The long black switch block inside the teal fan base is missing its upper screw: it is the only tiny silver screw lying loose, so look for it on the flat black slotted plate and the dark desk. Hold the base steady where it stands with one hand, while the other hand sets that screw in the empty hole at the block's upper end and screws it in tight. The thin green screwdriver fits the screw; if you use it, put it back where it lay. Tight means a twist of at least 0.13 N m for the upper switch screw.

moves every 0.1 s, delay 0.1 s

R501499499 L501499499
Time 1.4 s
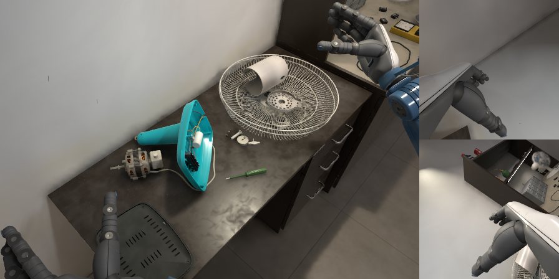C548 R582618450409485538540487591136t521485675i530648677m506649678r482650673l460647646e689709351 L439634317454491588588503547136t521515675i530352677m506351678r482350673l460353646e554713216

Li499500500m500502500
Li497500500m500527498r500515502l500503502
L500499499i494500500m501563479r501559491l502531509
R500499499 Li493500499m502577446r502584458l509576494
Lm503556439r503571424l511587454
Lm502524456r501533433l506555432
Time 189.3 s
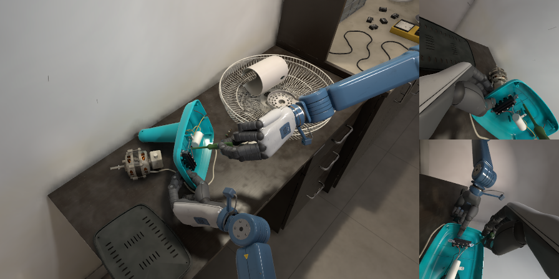C548 R515681397408537513476475406005t521553676i533576677m508583678r486561579l469560572e677622439 L484710392478519596591467527003t522445674i533421676m508421677r486439579l469441573e543712235

R499501497
R499504497
R498504497
R498501498
Re494496502
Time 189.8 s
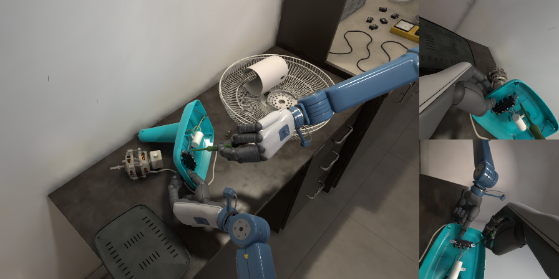C548 R514683396408537513476475406005t521553676i533576677m508583678r486561579l469560572e676624439 L484710392478519596591467527002t522445674i533421676m508421677r486439579l469441573e543712235

hold
hold
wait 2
R500499499
R499500499
Re493495502
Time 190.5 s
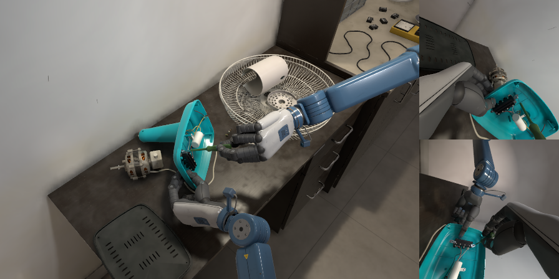C548 R514683397408537513476475406005t521553676i533576677m508583678r486561579l469560572e675623439 L484710392479519596591467527002t522445674i533421676m508421677r486439579l469441573e543712235

R498499498 Lt502490498m500509496
R498499499
R499500499
hold
R499499499
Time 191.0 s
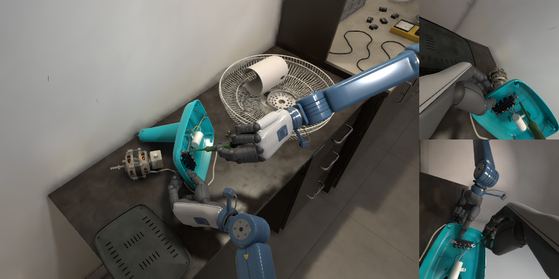C548 R513683396408537513476475406005t521553676i533576677m508583678r486561579l469560572e674621439 L484710392478519596591467527002t523444675i533420676m509421677r486439579l469441573e543712235

hold
hold
Rt498511496i500499499m500490495
Rt498512496i500498500m500489495
Rt498514495i500497499m500488494
Rt498512496i500498500m500489495
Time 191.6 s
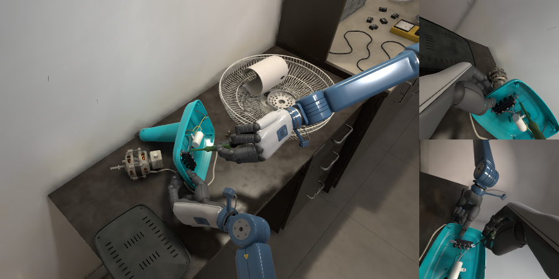C548 R513683397408537513476475406004t521553676i533575677m508583678r486561579l469560572e674621439 L484710392478519596591467527002t523444675i533420677m509421678r486439579l469441573e543712235

Rt498514495m500488494
R500499498498500500500
R500500498489504502500e499510498
R499500497479508504500t497511496i500500499m499489495
R499500497475509505500t497509497m499490496
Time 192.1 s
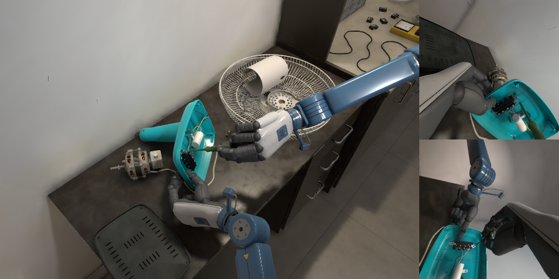C548 R513683396408537512472460413004t520553676i533574677m509583678r486561579l469560572e675626438 L484710392479519596591467527002t523444675i533420677m509421678r486439579l469441573e543712235

R500500498474510506500t499511497m499489495 Lt502491497i499505499m499510495
R500500498472511507500t501513496m499488495e508542484
R500500497470512507500t502514495i499500500m499487494
R499499497470512507500t503515495
R499500497467514508500t504514496i499496499m499488495
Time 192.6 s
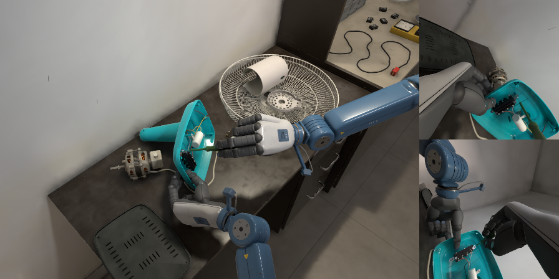C548 R513683395407536510464423447005t517553676i533575677m509583678r486561579l469560572e680642432 L484710392479518596591467527002t523444675i533420677m508421677r486439579l469441573e543712235

R499499497461516509500
R499499497457517510500
R498498497453519511500t505514496e491549470
R498498497450521511500
R498498497448521511500e482550463
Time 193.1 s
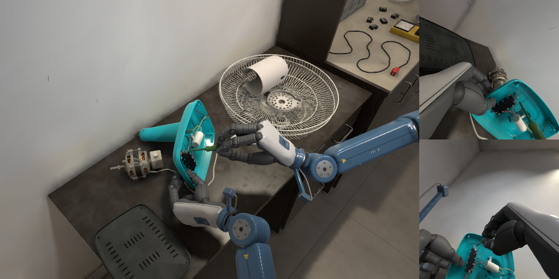C548 R512681395406531510472408527003t518553676i533571676m508583678r486561579l469560572e680665420 L484710392478518596591467527002t523444675i533420677m508421678r486439579l469441573e543712235

R499498498448521510500
R498497499448521510500e472546460
R498498498448521510500
R498498499448521509500e462540457
R499498499448521509500e458535457
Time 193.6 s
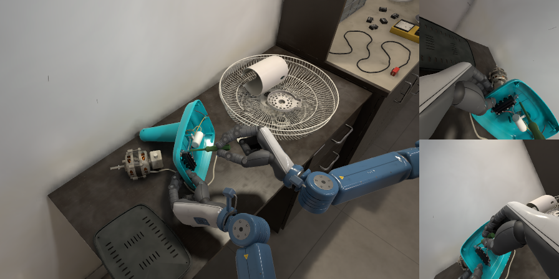C548 R512680396405528516511482598003t519553676i532571676m508583678r486561579l469560572e668692395 L484710392478518596591467527002t523444675i533420677m508421678r486439579l469441573e543712235

R499497499448520509500t504515495m500488494
R499498500448520509500e452528452
R499498501448520509500
R499498500448520509500e445518450
R500499500448520509500
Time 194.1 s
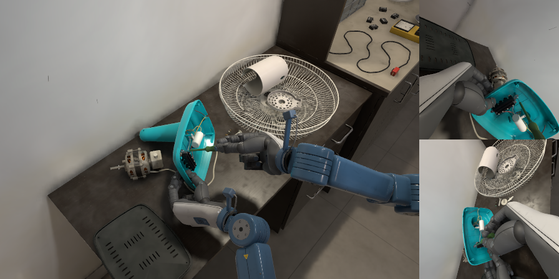C548 R512680398407531520536563569002t521553676i533571676m509583677r486561579l469560572e650704375 L484710392478518596591467527002t523444675i533420677m508421677r486439579l469441573e543712235

R500499500456517508500e450507457
R500500499475509504500
R500499500492503501500
hold
hold
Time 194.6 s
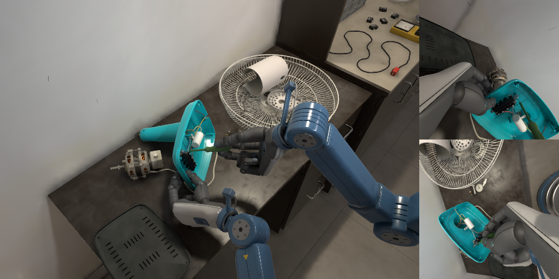C548 R512680398408534521538590521002t521554676i533571676m509583677r486561579l469560572e633708357 L484710392478518596591467527002t523444675i533420677m508421677r486439579l469441573e543712235

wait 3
R499499500
R498500500
R498500500497501501500
R498500500494502501500
R498500500489504502500
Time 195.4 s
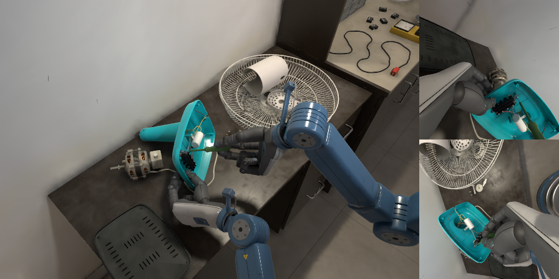C548 R512681398408534521538590520002t521554676i533571676m509583677r486561579l469560572e632708357 L484710392478518596591467527002t523444675i533420677m508421678r486439579l469441573e543712235

R498499500485506503500
R499500499483507504500e480498484
R499500500483506504500e483497490
R499500500489504502500 Lt501491497m500511494
hold
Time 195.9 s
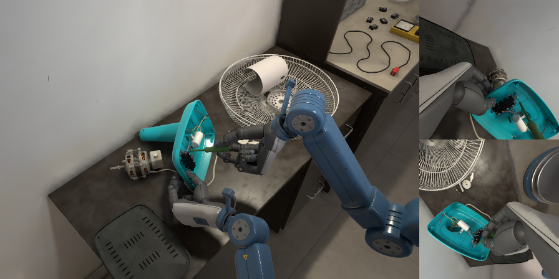C548 R512681398409535520534594493002t521554676i532571676m509583677r486561579l469560572e625708350 L484710392478518596591467527002t523444675i533420677m508421678r486439579l469441573e543712235

hold
hold
hold
R501498501501499500500
R503498501503498500500
R504498501504497501500
